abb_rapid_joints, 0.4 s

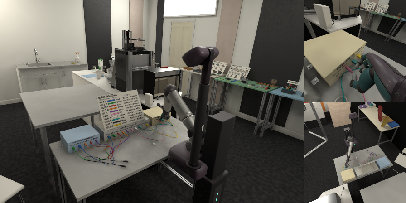R joints 4 55 -25 86 101 1 -32, 682 -251 77, 44 16 -88, 34 -94 0, 9, tips 17 30 107, 18 63 108, 7 45 69, -10 41 61, -22 40 55. Torso joints 704. Base. Camera -609 924 901, 73 -59 -34, -62 -79 4
MoveAbsJ [3.9,55.3,-25.0,85.6,101.5,1.1,-32.1], vmax, fine, tool0;
g_MoveTo 8.7;
Set_thumb [17.1,30.3,106.8];
Set_index [17.6,63.2,108.5];
Set_middle [6.7,44.8,69.2];
Set_ring [-10.0,40.9,61.5];
Set_little [-21.9,39.7,54.8];
Set_torso [704.2];
Set_base [0.0,0.0,0.0];

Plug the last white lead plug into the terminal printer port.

MoveAbsJ [1.4,57.4,-39.0,88.3,110.7,30.9,-54.5], vmax, fine, tool0;
g_MoveTo 8.1;
Set_thumb [16.4,29.6,107.2];
Set_index [17.6,63.2,107.5];
Set_middle [6.7,43.6,74.1];
Set_ring [-9.9,40.6,64.9];
Set_little [-20.8,39.2,59.5];
Set_torso [703.2];
Set_base [0.1,0.0,0.0];
